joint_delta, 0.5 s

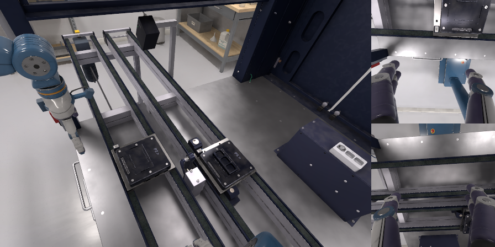R joints 141 -12 53 9 -86 -82, 632 -112 316, 1 0 -100, 1 100 0, 126, tips 0 -75 146, 12 74 147, -12 74 147. L joints 170 28 93 -29 -76 91, 491 386 306, 0 0 -100, -1 -100 0, 126, tips 0 75 145, 12 -74 147, -12 -74 147. Torso joints 630. Camera 549 -55 759, 42 52 -74, 85 -52 11

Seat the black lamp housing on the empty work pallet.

R496501484498488502500 L500495492506492496500 T451
